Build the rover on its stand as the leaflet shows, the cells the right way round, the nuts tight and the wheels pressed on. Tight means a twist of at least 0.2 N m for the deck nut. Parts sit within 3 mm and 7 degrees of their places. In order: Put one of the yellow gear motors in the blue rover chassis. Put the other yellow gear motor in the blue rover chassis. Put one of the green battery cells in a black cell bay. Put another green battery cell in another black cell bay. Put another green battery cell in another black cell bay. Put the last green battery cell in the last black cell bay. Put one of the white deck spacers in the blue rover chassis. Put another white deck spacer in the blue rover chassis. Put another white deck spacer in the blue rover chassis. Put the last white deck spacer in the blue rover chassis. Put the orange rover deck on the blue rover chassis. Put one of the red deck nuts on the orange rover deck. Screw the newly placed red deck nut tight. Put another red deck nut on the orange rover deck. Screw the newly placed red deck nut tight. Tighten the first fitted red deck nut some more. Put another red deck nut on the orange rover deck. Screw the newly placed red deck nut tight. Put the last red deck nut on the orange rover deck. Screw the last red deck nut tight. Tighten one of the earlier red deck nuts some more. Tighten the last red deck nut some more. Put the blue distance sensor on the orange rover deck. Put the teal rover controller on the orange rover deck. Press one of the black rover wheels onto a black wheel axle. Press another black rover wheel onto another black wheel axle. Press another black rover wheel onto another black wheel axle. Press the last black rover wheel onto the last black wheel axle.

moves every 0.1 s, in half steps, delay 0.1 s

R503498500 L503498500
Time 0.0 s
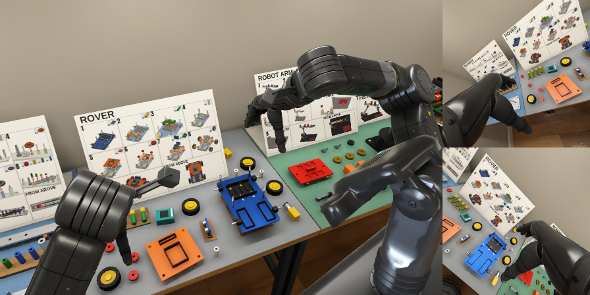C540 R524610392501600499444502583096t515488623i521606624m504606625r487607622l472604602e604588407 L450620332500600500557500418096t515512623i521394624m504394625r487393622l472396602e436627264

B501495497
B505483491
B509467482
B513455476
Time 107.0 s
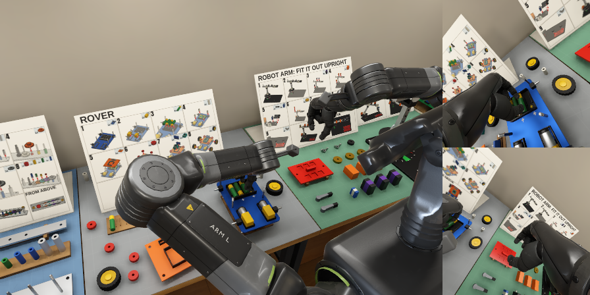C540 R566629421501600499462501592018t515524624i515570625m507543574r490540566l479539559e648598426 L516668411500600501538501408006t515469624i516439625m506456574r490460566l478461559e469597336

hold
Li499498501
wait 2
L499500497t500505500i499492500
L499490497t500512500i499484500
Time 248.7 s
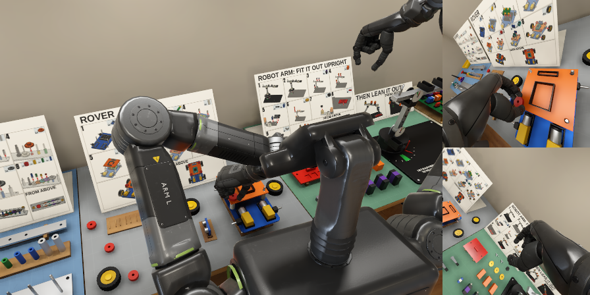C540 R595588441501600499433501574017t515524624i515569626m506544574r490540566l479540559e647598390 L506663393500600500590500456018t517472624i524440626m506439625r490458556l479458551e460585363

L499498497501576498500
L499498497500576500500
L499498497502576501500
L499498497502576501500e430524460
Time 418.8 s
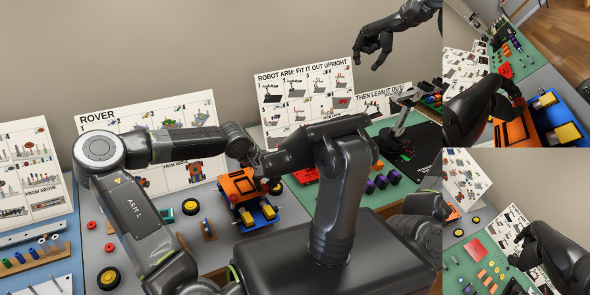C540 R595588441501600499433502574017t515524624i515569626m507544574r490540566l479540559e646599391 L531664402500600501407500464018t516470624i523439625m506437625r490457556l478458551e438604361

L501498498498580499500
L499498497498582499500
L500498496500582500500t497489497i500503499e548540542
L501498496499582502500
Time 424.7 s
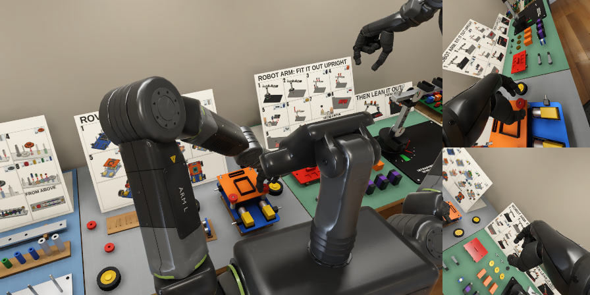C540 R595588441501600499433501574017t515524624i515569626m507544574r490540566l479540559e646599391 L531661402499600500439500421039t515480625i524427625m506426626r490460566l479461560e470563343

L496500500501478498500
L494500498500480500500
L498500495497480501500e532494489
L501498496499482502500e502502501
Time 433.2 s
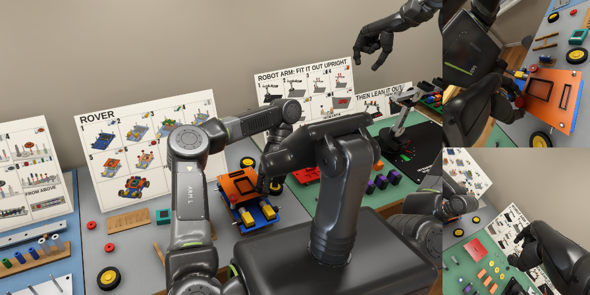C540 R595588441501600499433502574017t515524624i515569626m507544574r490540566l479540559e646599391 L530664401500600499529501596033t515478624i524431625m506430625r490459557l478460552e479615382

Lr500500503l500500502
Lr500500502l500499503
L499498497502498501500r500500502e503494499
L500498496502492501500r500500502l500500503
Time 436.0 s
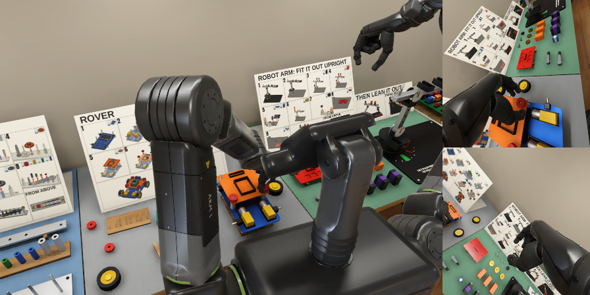C540 R595588441501600499433502574017t515524624i515569626m507544574r490540566l479540559e646599391 L531660403500600500451500413039t515480625i524427625m506426625r490460566l479461559e484558337

L499500497500478500500e509500499
L502498501502478501500e506500500
L500498500502478501500e511500500
L498500499502472501500e515500501
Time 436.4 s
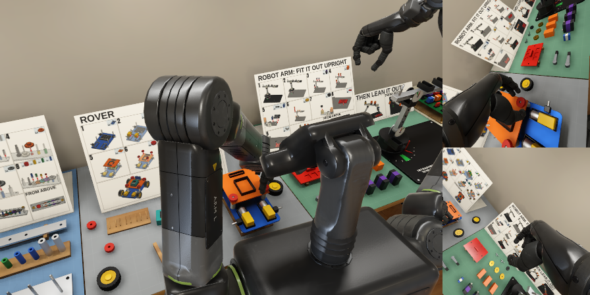C540 R595588441501600499433502574017t515524624i515569626m507544574r490540566l479540559e646599391 L531661403499600500464500407039t515480625i524427625m506426625r490460566l479461559e488557336

L499504497501446498500e518504509
L499508497501422498500e515512527
L499510497500414500500e512522541
L498510499500420500500e508528550
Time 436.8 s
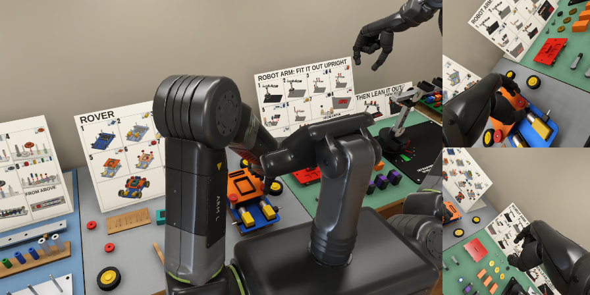C540 R595588441501600499433502574017t515524624i515569626m507544574r490540566l479540559e646599391 L530662403500600501502501400039t515480625i524427625m506426625r490460566l479461559e490558338

L499508497500432500500e504530551
L499504497500446500500e502528546
L499502497500462500500e502522535
L499500497500476500500e501516524
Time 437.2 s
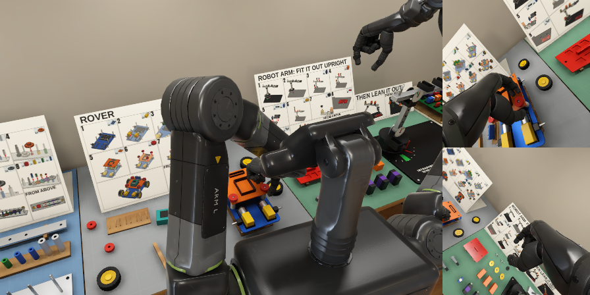C540 R595588441501600499433502574017t515524624i515569626m507544574r490540566l479540559e646599391 L530664403500600501544501410039t515480625i524427625m506426625r490460566l479461559e491563347

L499498497500488500500
hold
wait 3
L498498499
hold
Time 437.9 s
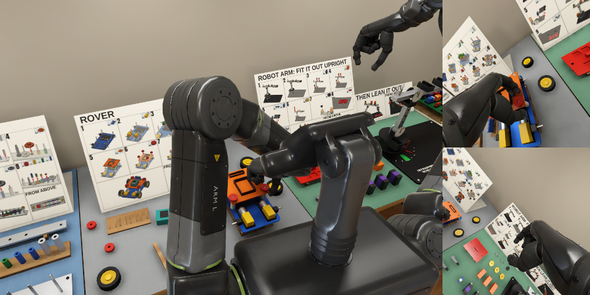C540 R595588441501600499433502574017t515524624i515569626m507544574r490540566l479540559e646599391 L530664403500600500551501414039t515480625i524427625m506426625r490460566l479461559e491565350

hold
Lt500499500i500499501
Lt500494500i500504501m500504501
hold
Lt500495500i500506500m500505500
Lt500495500i500507500m500506500
Lt500495500i500507500m500506500
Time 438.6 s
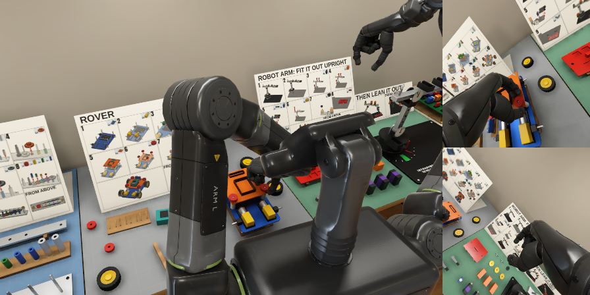C540 R595588441501600499433502574017t515524624i515569626m507544574r490540566l479540559e646599391 L530664403500600500551501414029t515475625i524431626m506430626r490460566l479461559e491565350

Lt500495500i500507500m500505500
Lt500500499i500507500m500506500
Li500502499m500506499
Lt500495499i499503499m500502499
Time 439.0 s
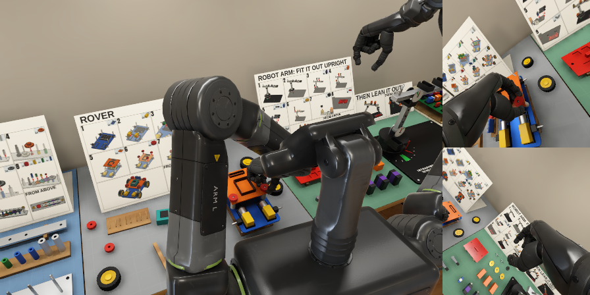C540 R595588441501600499433502574017t515524624i515569626m507544574r490540566l479540559e646599391 L530664403500600500551501414020t515472625i524438626m506436626r490460566l479461559e491565350

Lt501489498i499504498m500502498r500500498l500500499
Lt501487497i499505498m500503498r500500497l501500497
Lt501490498
Lr500500497
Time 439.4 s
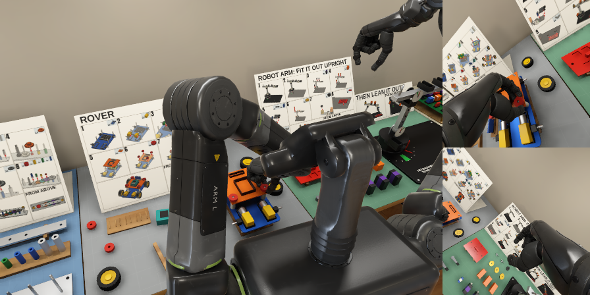C540 R595588441501600499433502574017t515524624i515569626m507544574r490540566l479540559e646599391 L530664403500600500551500414018t515471624i524438626m506437625r490460564l479461558e491565350

Lt500492498r500500497l500500498
L498498499500504500500l500500498
L499498497500512500500t500491498r500500497l500499498e482506508
L499498497500524500500r500500497l500499498e457514518
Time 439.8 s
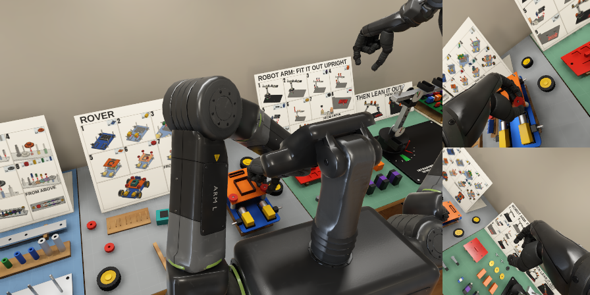C540 R595588441501600499433502574017t515524624i515569626m507544574r490540566l479540559e646599391 L530664403499600500549500413018t515471624i524439625m506437625r490460561l479461555e491565350

L499498497500536500500t501490498l500499498e429526528
L499498497500552500500m500505498r500499498l500499498e405542536
L499500497500568500500t500490497i499505499l500499498e380560539
L498500499501576498500e380562529
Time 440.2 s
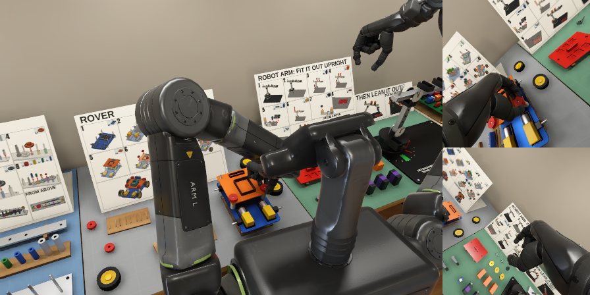C540 R595588441501600499433502574017t515524624i515569626m507544574r490540566l479540559e646599391 L530664403499600500524500403018t516471625i524439625m506437625r491460558l479459552e478570354

L499500497501580498500t500489497i499506499r499499499l500499499
L499498497500580500500t500488497
L499500497500580500500r499499499
L499500497500578500500r500499499e435536490
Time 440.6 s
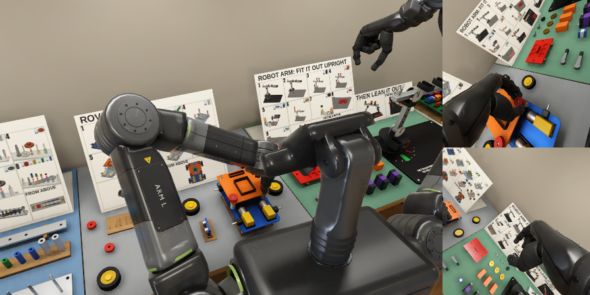C540 R595588441501600499433502574017t515524624i515569626m507544574r490540566l479540559e646598391 L531664403499600500471500404018t516471624i524439626m506437625r490459557l478458551e457580357

L497498497501578498500t499488497r500498499
L497498497501576498500
L498496499501574498500e444578517
L498496499500574500500
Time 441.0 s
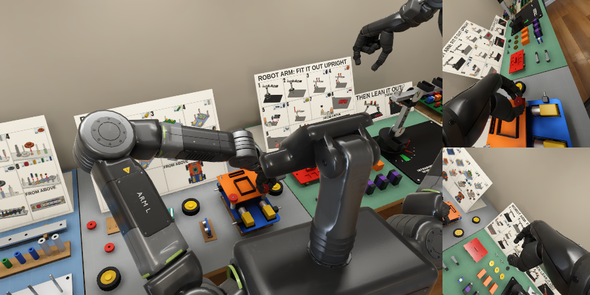C540 R595588441501600499433502574017t515524624i515569626m507544574r490540566l479540559e646599391 L531664403500600501427500432017t516471624i525439626m506437625r490457556l478458551e445588356

L499496497500576500500
L499498497500580500500
L499496497498580499500
L501496496498580499500
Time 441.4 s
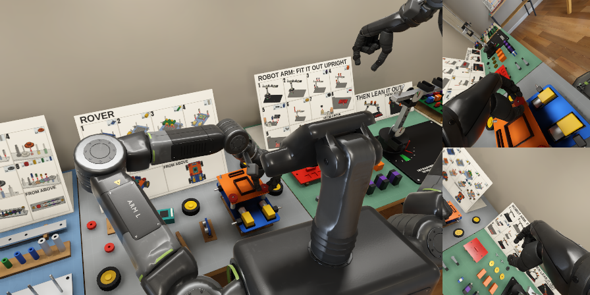C540 R595588441501600499433502574017t515524624i515569626m507544574r490540566l479540559e647598390 L531664403500600501405500470017t515470624i525439626m506437625r490457556l478458551e438606362

L501498496500582500500
L501498496500582500500e544544543
L501498496500582500500
L501498496500582500500
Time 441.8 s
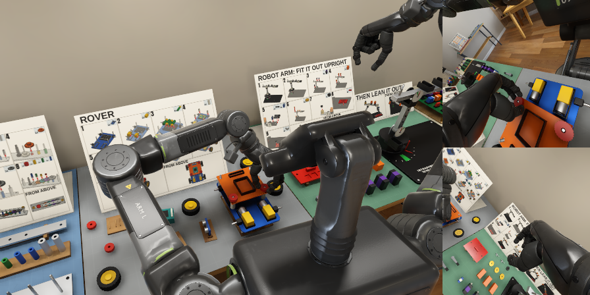C540 R595588441501600499433502574017t515524624i515569626m507544574r490540566l479540559e647598391 L531664402500600500405500530017t515471624i525439626m506437625r490457556l478458551e443619369

L501496496499580502500e567516539
L501496496499582502500
L502498494499582502500e575494533
L502498494499582502500
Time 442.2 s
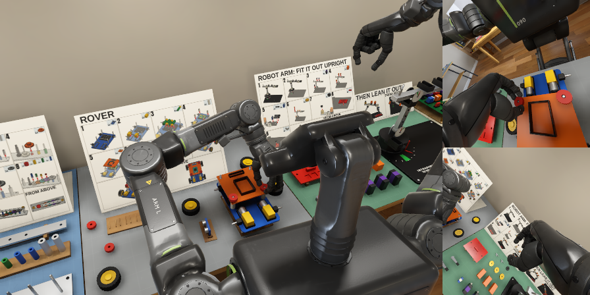C540 R595588441501600499433502574017t515524624i515569626m507544574r490540566l479540559e646598391 L531664402501600500434501575017t515471624i525439626m506437625r490457556l478458551e454623376

L502498494501582503500e574488524
L502496494499580502500
L501496496501582503500e572474513
L501498496501576503500e565472510
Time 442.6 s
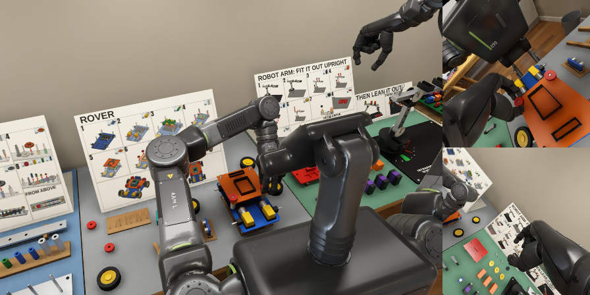C540 R595588441501600499433502574017t515524624i515569626m507544574r490540566l479540559e646599391 L530664402501600499482501598017t515471625i525439626m506438625r490457556l478458551e468622381

L500498496501566503500e552472505
L499498497499550502500e540478502
L499496497499536502500e530474499
L499498497501524503500e522478498
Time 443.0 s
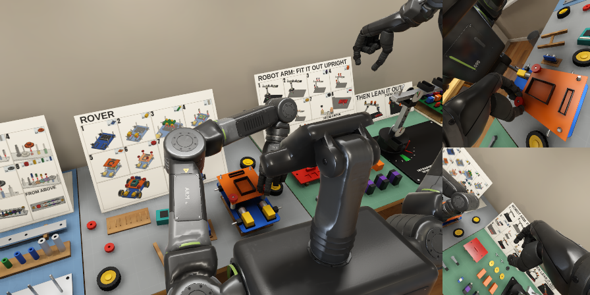C540 R595588441501600499433502574017t515524624i515569626m507544574r490540566l479540559e646599391 L530664402500600499522501597017t515471624i525439626m506438625r490457556l478458551e477617382

Lt498492497i498505498m500502499
hold
Lt499492498
hold
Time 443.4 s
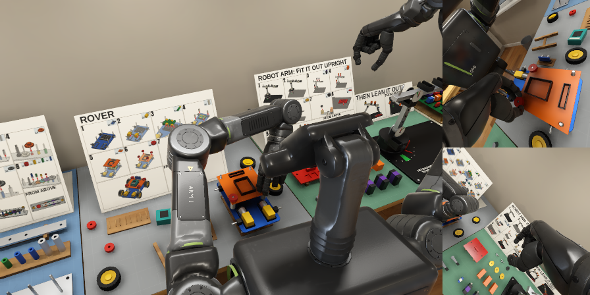C540 R595588441501600499433502574017t515524624i515569626m507544574r490540566l479540559e646599391 L530664402499600499530501595018t515471624i524439626m506437625r490457556l478458551e479614382

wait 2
Lt500493498i500504499
Lt500497500i500502500m500501500
Lt500501500i500499500m500499500
Lt500501500
Lt500502500i499498500m500498500
Lt500502500i500498500m500497500
Lt500504500i500495500m500495500
Lt500507500i500490500m500492500r500500503l500500503
Lr500502506l501502505
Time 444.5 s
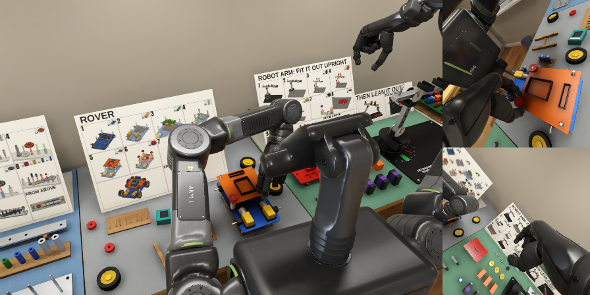C540 R595588441501600499433502574017t515524624i515569626m507544574r490540566l479540559e646599391 L530664402499600500530501596025t515474625i524435626m506433625r490457556l478458551e480614382

Lr500504506l501503505
Lm500498500r500502505l501502504
Lr500499503l500500503
Lr500499503l500500502
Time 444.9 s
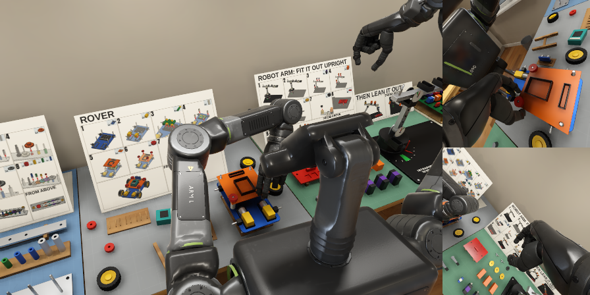C540 R595588441501600499433502574017t515524624i515569626m507544574r490540566l479540559e646599391 L530664402499600500530501596038t515480625i524426626m506427625r490460562l479461556e480614382

Lr500500502l500500502
L500496496
L500496496501494498500r500501501
L499496497501486498500
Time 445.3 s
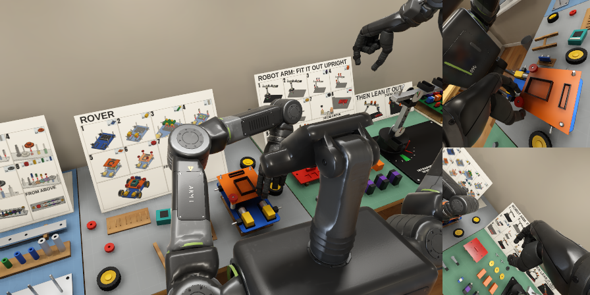C540 R595588441501600499433502574017t515524624i515569626m507544574r490540566l479540559e646599391 L530664402499600500529501596039t515480625i524426626m506426625r490459565l479461559e480614382

L499498497500474500500
L499496497500460500500e482496495
L499492497500444500500
L497488497500430500500
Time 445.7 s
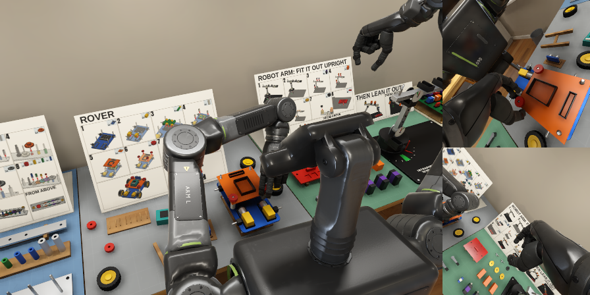C540 R595588441501600499433502574017t515524624i515569626m507544574r490540566l479540559e646599391 L531663402500600500509500600039t515480625i524426626m506426625r490460566l479461559e477614382

L500490496501418498500e441494486
L499486497501410498500
L499486497501404498500e419500475
L497488497501402498500
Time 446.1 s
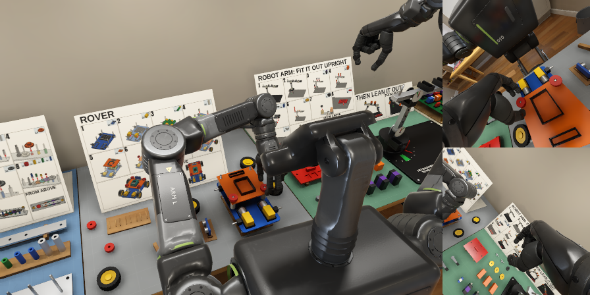C540 R595588441501600499433502574017t515524624i515569626m507544574r490540566l479540559e646598391 L531661402500600500455500589039t515480625i524426626m506426625r490460566l479461559e466612379

L499492497501402498500
L501492498501402498500e426474454
L501496496501402498500
L500498496502402501500e445446447
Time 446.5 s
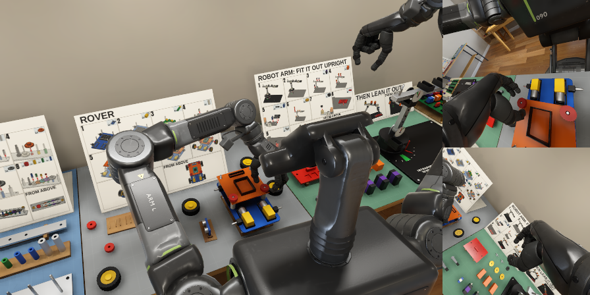C540 R595588441501600499433502574017t515524624i515569626m507544574r490540566l479540559e646599391 L531661402500600500409500542039t515480625i524426626m506426625r490460566l479461559e450611372

L499498497502402501500e464428443
L499498497503402499500
L499498497501402498500e517382438
L501498496501404498500
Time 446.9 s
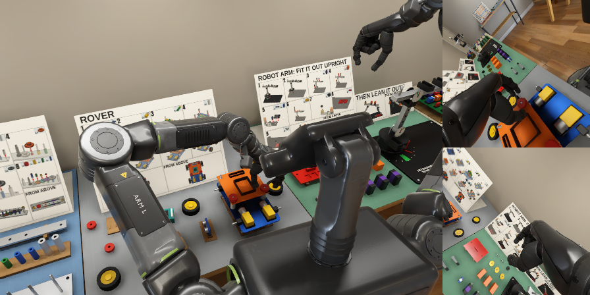C540 R595588441501600499433502574017t515524624i515569626m507544574r490540566l479540559e646599391 L531661402500600500403500477039t515480625i524426626m506426625r490460566l479461559e442598361

L501496496502406501500e632326420
L502498494502408501500
L496496499502424501500
L496496500501452498500
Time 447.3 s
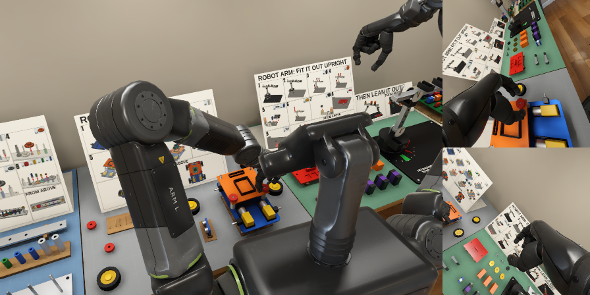C540 R595588441501600499433502574017t515524624i515569626m507544574r490540566l479540559e646599391 L532661402499600500435500424039t515480625i524426626m506426625r490460566l479461559e464567346

L496498500501472498500
L494502500500480500500
L497502497499480502500e549490485
L500500496500480500500e519496495
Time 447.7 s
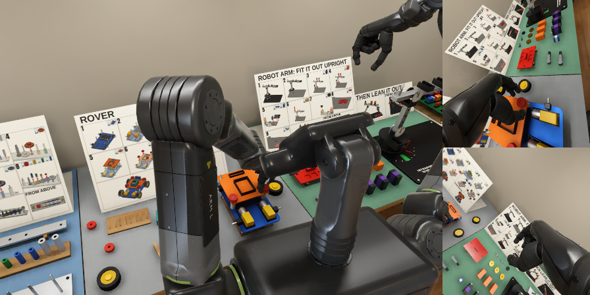C540 R595588441501600499433502574017t515524624i515569626m507544574r490540566l479540559e646599391 L531661403500600500452500412039t515480625i524426626m506426625r490460566l479461559e485558337

L501498498502480501500e506500500
L500498500503478499500e506500500
L498498499500478500500
L499500497500474500500e513500499
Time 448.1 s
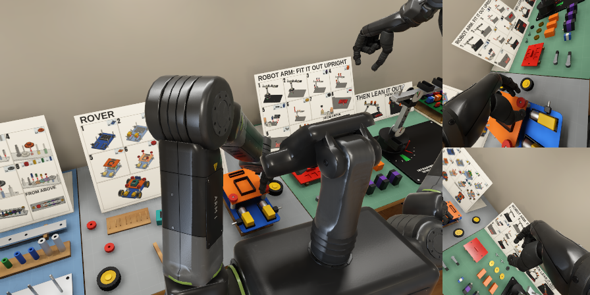C540 R595588441501600499433502574017t515524624i515569626m507544574r490540566l479540559e646599391 L531661403500600501464501407039t515480625i524426626m506426625r490460566l479461559e488557336

L499504497500452500500e516504508
L501508498500426500500e516512525
L501510498501414498500e512520541
L499510497501418498500e508526550
